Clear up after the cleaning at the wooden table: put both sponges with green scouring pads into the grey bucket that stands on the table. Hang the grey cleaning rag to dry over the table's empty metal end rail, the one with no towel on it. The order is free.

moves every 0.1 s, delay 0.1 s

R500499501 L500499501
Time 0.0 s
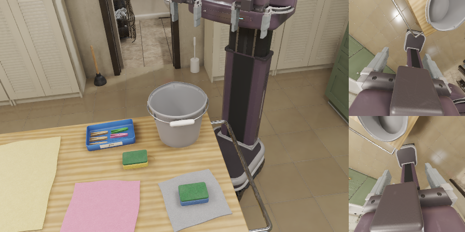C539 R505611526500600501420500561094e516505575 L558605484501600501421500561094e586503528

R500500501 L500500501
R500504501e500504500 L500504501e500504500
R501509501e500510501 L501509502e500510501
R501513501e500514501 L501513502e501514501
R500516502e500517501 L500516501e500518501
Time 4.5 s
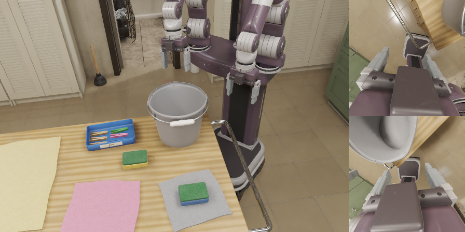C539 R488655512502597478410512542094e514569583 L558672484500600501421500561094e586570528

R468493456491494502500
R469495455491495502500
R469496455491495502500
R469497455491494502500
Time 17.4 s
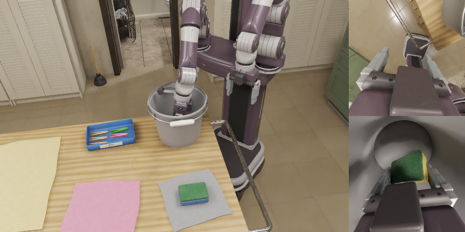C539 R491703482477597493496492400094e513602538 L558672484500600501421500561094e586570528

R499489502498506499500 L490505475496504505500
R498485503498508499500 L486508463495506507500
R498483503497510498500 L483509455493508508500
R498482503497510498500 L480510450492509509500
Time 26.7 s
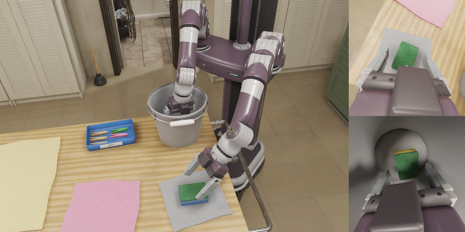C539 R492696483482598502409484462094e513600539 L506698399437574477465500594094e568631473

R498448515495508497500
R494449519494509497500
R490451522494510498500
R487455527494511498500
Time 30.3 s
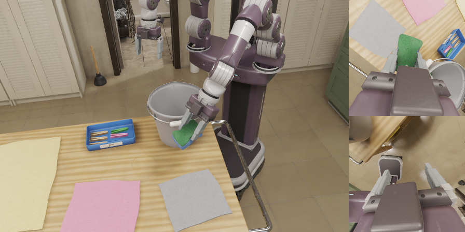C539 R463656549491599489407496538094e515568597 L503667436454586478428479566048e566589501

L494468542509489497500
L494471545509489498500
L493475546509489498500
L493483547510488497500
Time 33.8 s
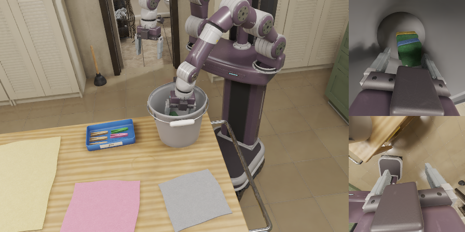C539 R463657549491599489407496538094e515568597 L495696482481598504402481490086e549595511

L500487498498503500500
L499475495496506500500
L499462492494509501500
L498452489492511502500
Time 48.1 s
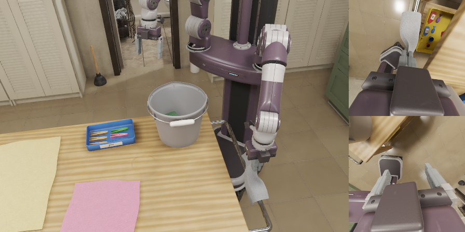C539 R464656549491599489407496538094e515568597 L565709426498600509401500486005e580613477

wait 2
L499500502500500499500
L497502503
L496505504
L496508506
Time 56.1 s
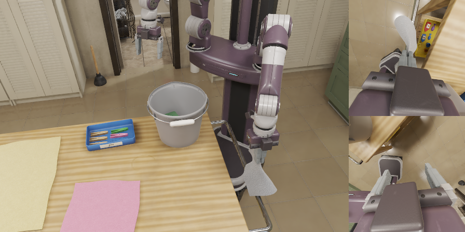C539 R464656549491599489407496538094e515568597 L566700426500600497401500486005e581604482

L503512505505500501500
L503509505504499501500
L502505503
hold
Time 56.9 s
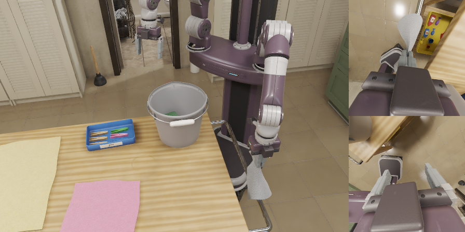C539 R464656549491599489407496538094e515568597 L567705427499600504401500486005e581607479

hold
hold
hold
hold
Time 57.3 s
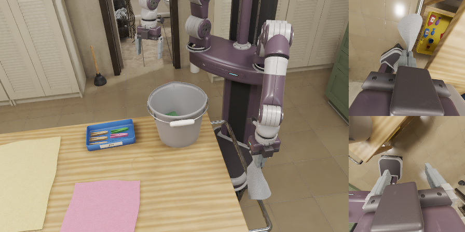C539 R464656549491599489407496538094e515568597 L567705427499600504401500486005e581607479

hold
hold
L499502503502500500500
L498505504503501500500
L496508505503501500500
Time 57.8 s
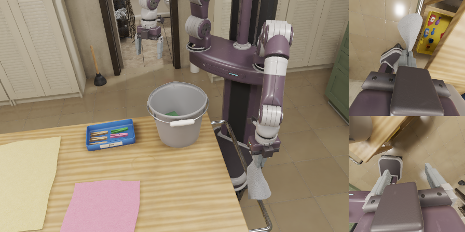C539 R464656549491599489407496538094e515568597 L567706428499600506401500486005e581609479

L495509505502500501500
L494510506
L493511506
L493509506
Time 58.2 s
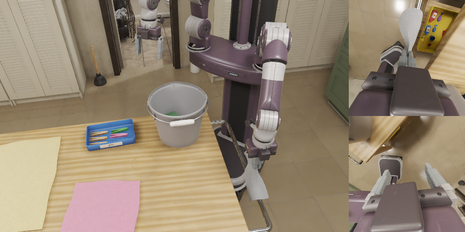C539 R464656549491599489407496538094e515568597 L565711430499600509401500486005e579611478

L494507505499500500500
L496503503
hold
hold
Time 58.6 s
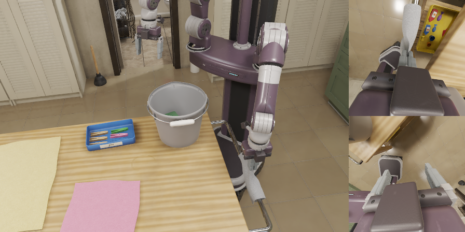C539 R464656549491599489407496538094e515568597 L563714431499600508401500487005e578612478

hold
hold
hold
L500502502499500499500
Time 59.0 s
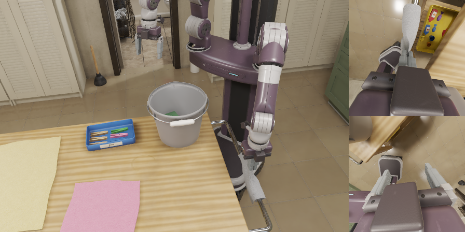C539 R464656549491599489407496538094e515568597 L563714431499600508401500487005e578612478

L500505503497500499500
L500508505494499499500
L500510506492499499500
L500511506491500499500
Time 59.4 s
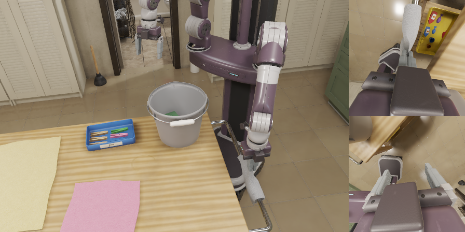C539 R464656549491599489407496538094e515568597 L563717433500600502401500486005e577611480

L500511505490500498500
L501509504490500498500
L500508504491500499500
L500505503492500499500
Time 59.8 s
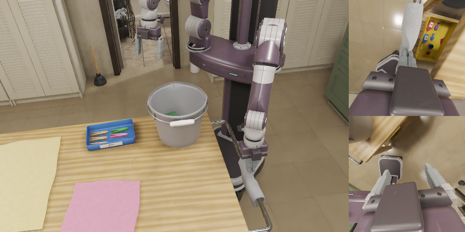C539 R464656549491599489407496538094e515568597 L563722434502599488401500486005e575610482

Re500501500 L500503502494500499500e496498500
hold
L500501501
hold
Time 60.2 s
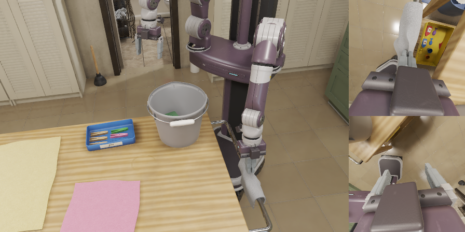C539 R464656549491599489407496538094e515568597 L563723435503598481401501486005e574609482

hold
hold
hold
L500499501501500501510
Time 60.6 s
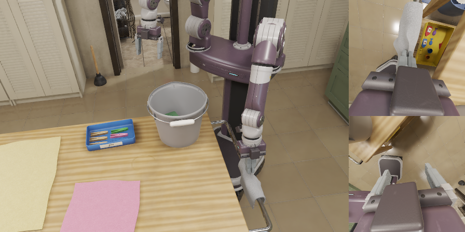C539 R464656549491599489407496538094e515568597 L563723435503598481401501486005e574609482

L500499501502500501511
L500500501502500500500
L500499500502500500512
L501498501503500501500
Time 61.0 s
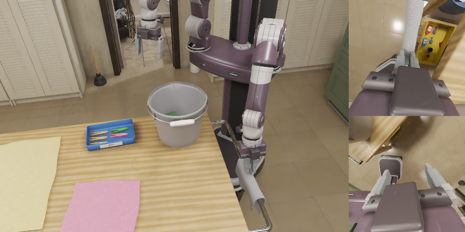C539 R464656549491599489407496538094e515568597 L563724435503599484401501486027e574610481

L501498501503500501516
L501499501502500500500
L500498500502500500500
L500492500
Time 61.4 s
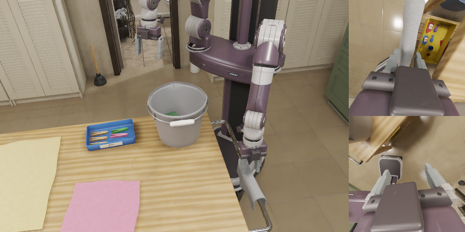C539 R464656549491599489407496538094e515568597 L563723435502599488401501486044e575610481

L500485501
L501475502
L502468503500500500540
L505463505500500500540
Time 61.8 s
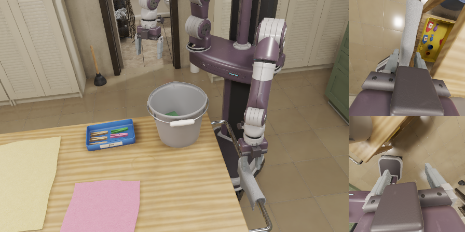C539 R464656549491599489407496538094e515568597 L563715435502599488401500486044e576603484

L509460507501500500539
L514458511
L517458513
L516463513
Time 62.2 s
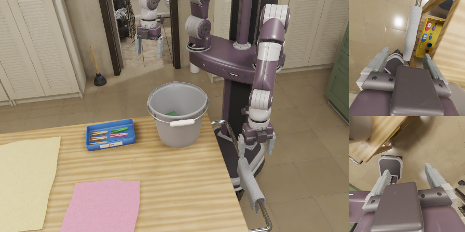C539 R464656549491599489407496538094e515568597 L568696439501599489401500486094e582591493

L513469511
L510477508
L507484506
L504492504
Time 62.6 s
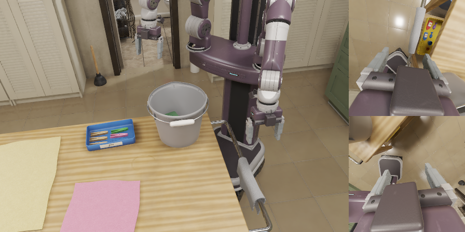C539 R464656549491599489407496538094e515568597 L573687442502599489401500486094e585584500

hold
hold
hold
hold
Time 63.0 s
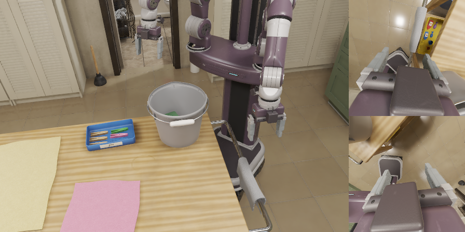C539 R464656549491599489407496538094e515568597 L573686443502599489401500486094e585584500

hold
hold
hold
hold
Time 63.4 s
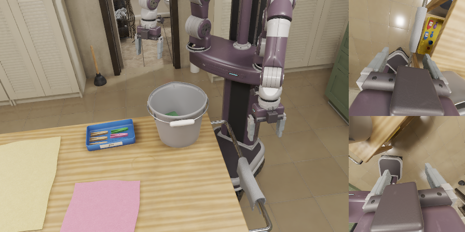C539 R464656549491599489407496538094e515568597 L573686443502599489401500486094e585584500

hold
hold
hold
hold
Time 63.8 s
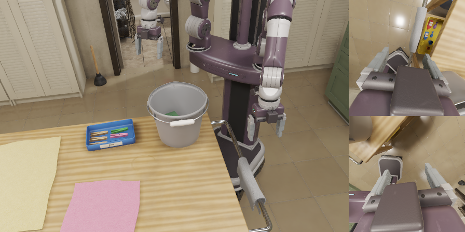C539 R464656549491599489407496538094e515568597 L573686443502599489401500486094e585584500

hold
hold
hold
hold
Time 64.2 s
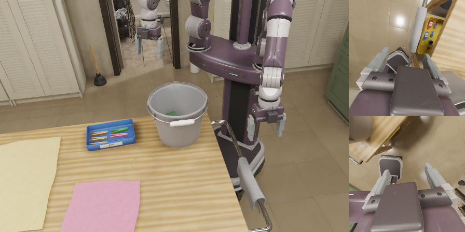C539 R464656549491599489407496538094e515568597 L573686443502599489401500486094e585584500

done
